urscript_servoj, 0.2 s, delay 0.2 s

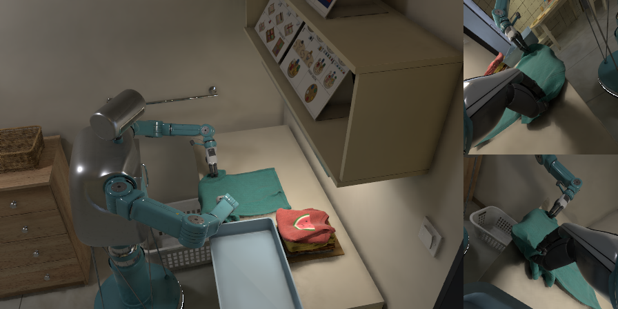R joints 93 43 -108 100 116 -33 -51, 463 -90 40, 1 13 -99, 6 99 13, 0, tips 16 42 123, 21 56 125, 5 55 124. L joints 43 47 -37 90 94 -74 -65, 475 230 14, 1 -11 -99, -7 99 -11, 1, tips 16 -41 122, 20 -56 124, 4 -57 124. Torso joints 264. Base. Camera 270 -1426 1378, 15 79 -60, 98 -21 -3
servoj([1.6178, 0.7528, -1.8860, 1.7467, 2.0311, -0.5692, -0.8917]) # right
rq_move(255) # right
set_thumb([0.016, 0.042, 0.123]) # right
set_index([0.021, 0.056, 0.125]) # right
set_middle([0.005, 0.055, 0.124]) # right
servoj([0.7428, 0.8206, -0.6420, 1.5762, 1.6369, -1.2940, -1.1430]) # left
rq_move(252) # left
set_thumb([0.016, -0.041, 0.122]) # left
set_index([0.020, -0.056, 0.124]) # left
set_middle([0.004, -0.057, 0.124]) # left
set_torso([0.264])
set_base([0.000, 0.000, 0.0000])

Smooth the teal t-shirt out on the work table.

servoj([1.6271, 0.7247, -1.8607, 1.7569, 2.0320, -0.5555, -0.8516]) # right
set_thumb([0.017, 0.054, 0.118]) # right
set_index([0.020, 0.046, 0.121]) # right
set_middle([0.004, 0.052, 0.123]) # right
servoj([0.7416, 0.8184, -0.6441, 1.5732, 1.6343, -1.2925, -1.1444]) # left
rq_move(255) # left
set_thumb([0.017, -0.050, 0.118]) # left
set_index([0.020, -0.049, 0.121]) # left
set_middle([0.004, -0.054, 0.122]) # left
